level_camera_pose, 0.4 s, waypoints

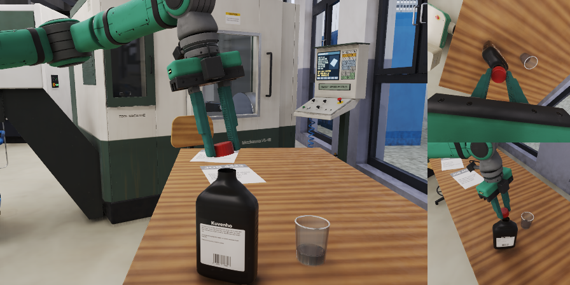R 15 119 621, 21 97 -8, 91 -17 38, 38. Camera 373, 0 17 98, 100 0 0
R504530405521597492591483538038

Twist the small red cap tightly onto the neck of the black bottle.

R504532405521597492591483538028
